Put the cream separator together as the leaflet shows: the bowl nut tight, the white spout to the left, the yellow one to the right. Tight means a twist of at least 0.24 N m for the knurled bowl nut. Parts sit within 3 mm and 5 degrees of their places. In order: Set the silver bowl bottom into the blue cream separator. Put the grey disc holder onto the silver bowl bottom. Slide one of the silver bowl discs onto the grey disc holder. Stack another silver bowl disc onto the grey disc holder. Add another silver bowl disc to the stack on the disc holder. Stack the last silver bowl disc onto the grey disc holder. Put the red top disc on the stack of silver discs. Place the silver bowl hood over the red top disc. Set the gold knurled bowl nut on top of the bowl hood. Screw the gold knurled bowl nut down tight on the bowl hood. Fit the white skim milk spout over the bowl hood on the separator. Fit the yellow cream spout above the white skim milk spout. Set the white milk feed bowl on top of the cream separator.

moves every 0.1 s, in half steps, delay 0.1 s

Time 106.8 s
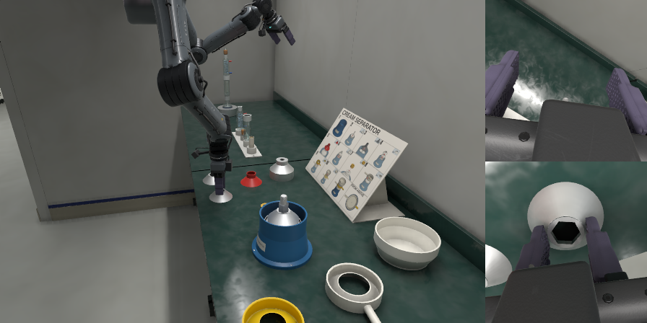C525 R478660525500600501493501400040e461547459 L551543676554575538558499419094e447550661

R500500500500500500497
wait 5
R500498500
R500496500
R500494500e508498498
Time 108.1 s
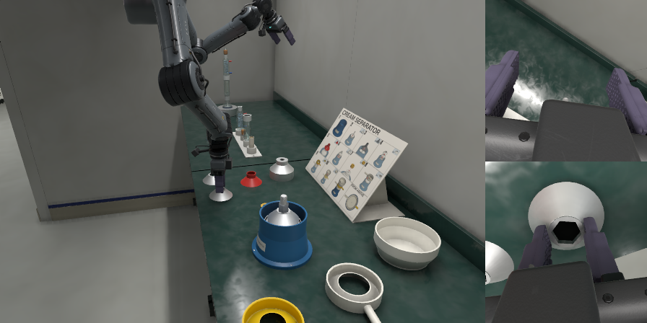C525 R478658525500600501493501400036e462547458 L551543676554575538558499419094e447550661

hold
hold
R500492500
R500484500
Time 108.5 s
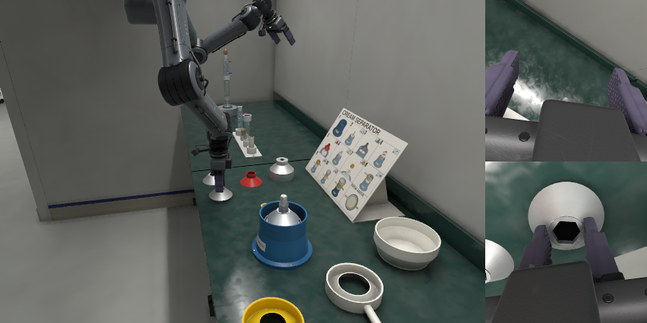C525 R478658525500600501493501400036e462547458 L551543676554575538558499419094e447550661

R500476500
R500466500
R505458495
R509454487
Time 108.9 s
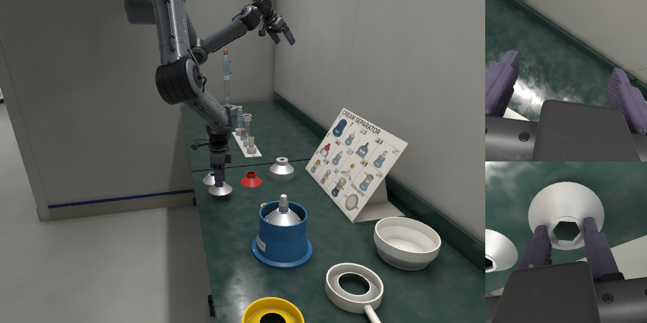C525 R478651525500600501493501400036e461545456 L551543676554575538558499419094e447550661

R517458477498498500500
R522466465498496500500
R526470458500496500500
R526472456e515468469
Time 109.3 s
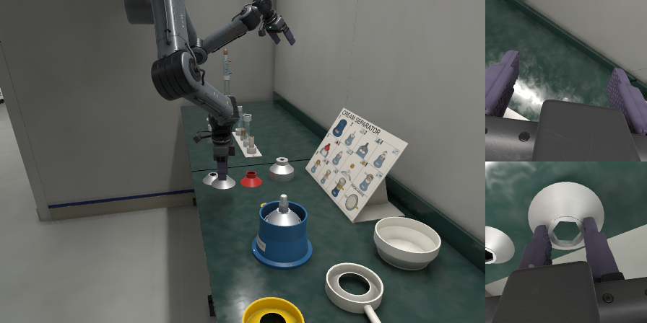C525 R483642518500600501495501400036e462539448 L551543676554575538558499419094e447550661

R526474456500498500500
R528474458500496500500
R528474456500496500500
R528472458500496500500
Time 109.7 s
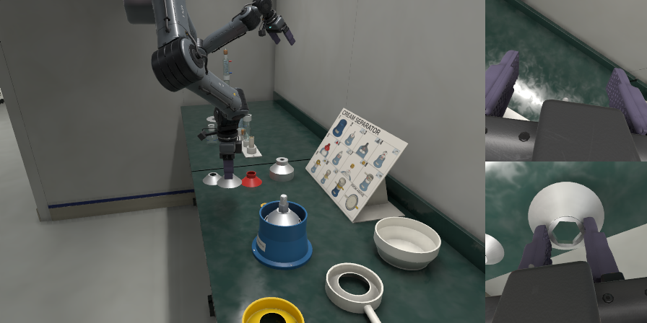C525 R489636508500600501498501400036e465532442 L551543676554575538558499419094e446550661

R528470458
R528470458500498500500
R528472456500496500500
R526472458
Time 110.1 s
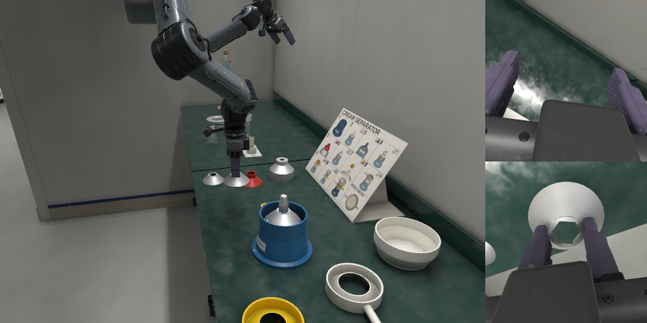C525 R494630499500600501500501400036e466526437 L551543676554575538558499419094e446550661

R528472458500496500500
R528472458
R528472458500498500500
R526472456500496502500
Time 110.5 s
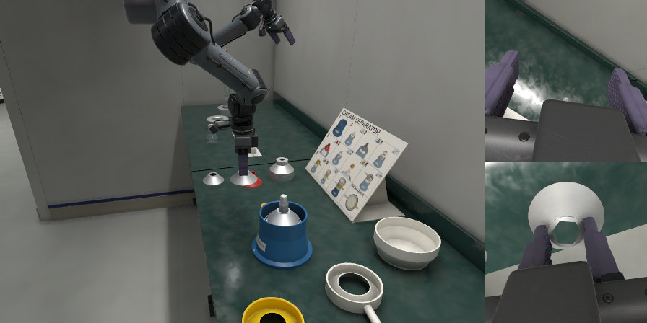C525 R500623490500600501502501400036e469517432 L551543676554575538558499419094e446550661

R528472456
R528472456498498500500
R528472458498496500500
R526472458500496500500
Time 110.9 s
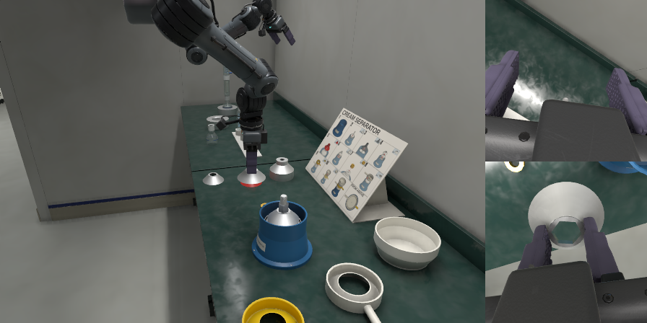C525 R506617480499600501505501400036e471508429 L551543676554575538558499419094e446550661

R528472456
R528476456500496500500
R529484453
R531492451500498500500
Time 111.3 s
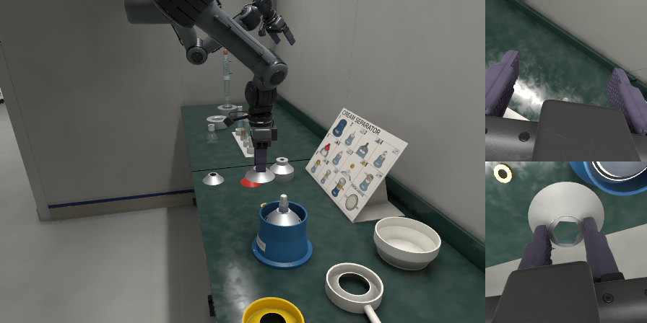C525 R513612470499600501508501400036e472499426 L551543676554575538558499419094e446550661

R531496451500498500500
R531498453500496500500
R531498453
R531498453500498500500
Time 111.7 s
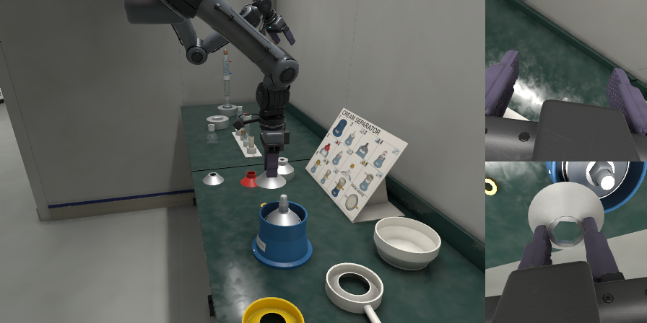C525 R520611459499600501510501400036e473495425 L551543676554575538558499419094e446550661

R531500453500498500500
R530506457500498498500
R523522469500498498500
R512536482500498500500
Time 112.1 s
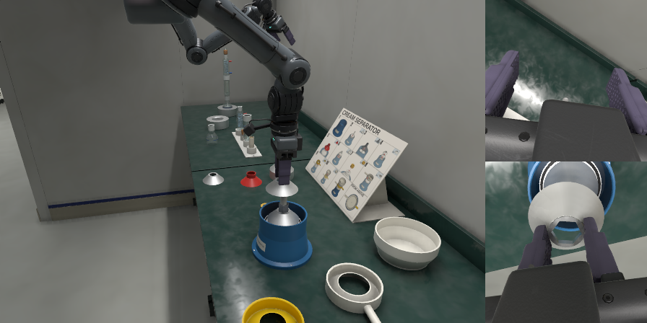C525 R526612449500600501511501401036e474494425 L551543676554575538558499419094e447550661

R504542493
R501540498
R498536499
R498530499
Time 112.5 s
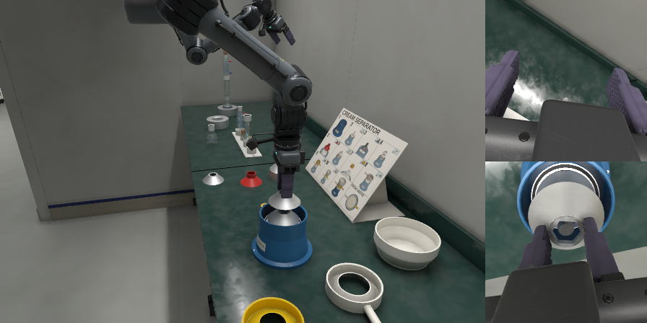C525 R527621448499600501512501401036e474502427 L551543676554575538558499419094e446550661

R500520498
R502512500
R500506500
hold
